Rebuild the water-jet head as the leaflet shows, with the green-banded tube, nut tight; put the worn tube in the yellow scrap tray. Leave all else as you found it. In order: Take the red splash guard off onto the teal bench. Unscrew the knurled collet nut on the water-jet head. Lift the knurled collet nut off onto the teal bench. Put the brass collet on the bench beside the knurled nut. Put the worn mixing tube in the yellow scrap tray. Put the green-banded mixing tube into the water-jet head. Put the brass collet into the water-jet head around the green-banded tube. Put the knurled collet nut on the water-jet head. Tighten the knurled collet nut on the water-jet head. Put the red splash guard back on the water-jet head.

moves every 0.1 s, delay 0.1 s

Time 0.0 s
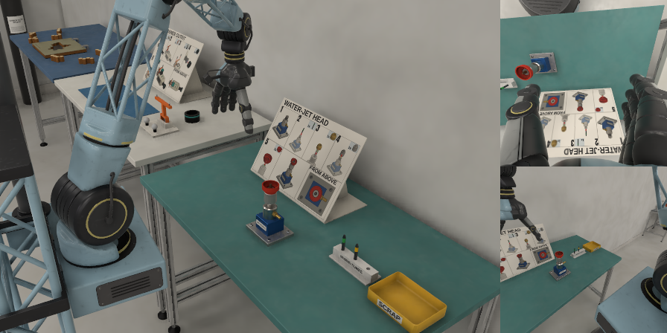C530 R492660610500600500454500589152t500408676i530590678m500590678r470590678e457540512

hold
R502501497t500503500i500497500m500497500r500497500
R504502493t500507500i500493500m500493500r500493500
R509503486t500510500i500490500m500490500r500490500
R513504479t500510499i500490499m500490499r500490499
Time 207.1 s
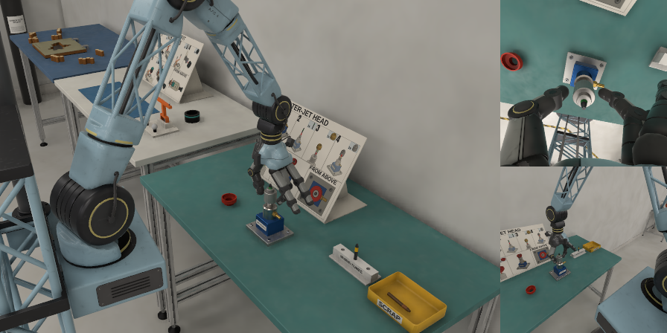C530 R518705566501600500584499445053t500461675i530625657m500538678r470625657e466545516

R500499499500450501500
R500499499501450501500
R500500500501449500500
R500501499500448500500
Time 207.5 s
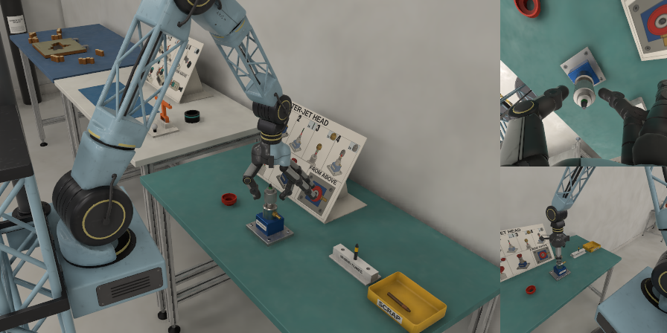C530 R518704566500600500600500507053t500461675i530625657m500538678r470625657e470546511

R500500499500448500500
R500500500500449501500
R500500500500449501500e518504483
R500500500500448500500
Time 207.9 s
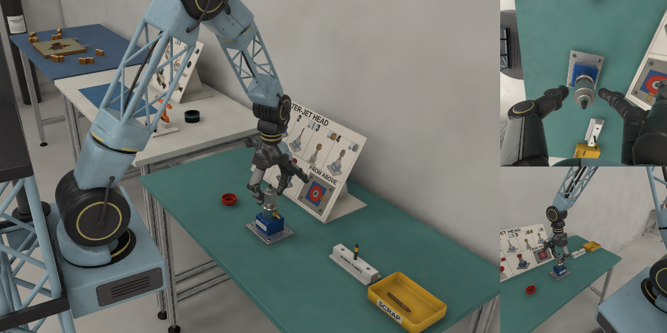C530 R518705566500600500561500580053t500461675i530625657m500538678r470625657e477547504

R500499499500448500500
R500500499500448500500
R501501500500448501500
R501501500500448501500
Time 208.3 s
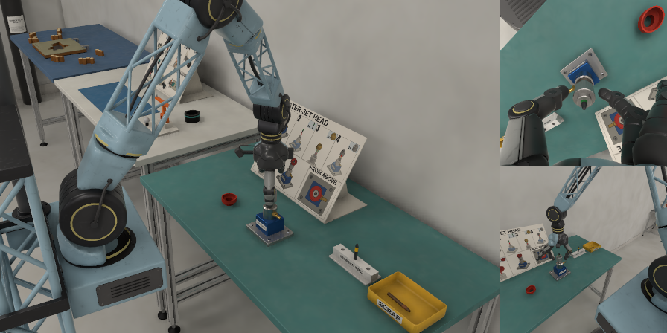C530 R518705566500600500488500599053t500461675i530625657m500538678r470625657e484549497

R500500500500449500500e520509481
R500500500501449500500
R500500500501448500500
R500500500500448500500
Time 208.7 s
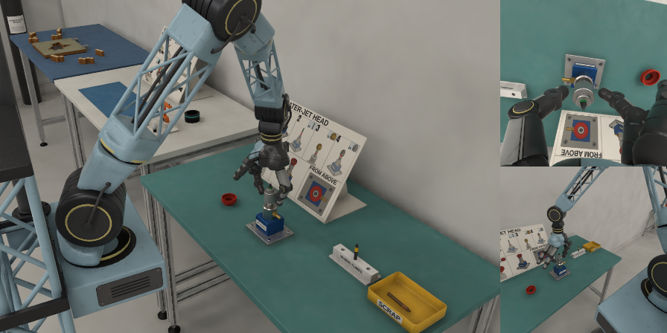C530 R518704566500600500423500564053t500461675i530625657m500538678r470625657e492553489

R500500501500448500500
R500500500500449500500
R501500499500450500500
R500500499500451500500
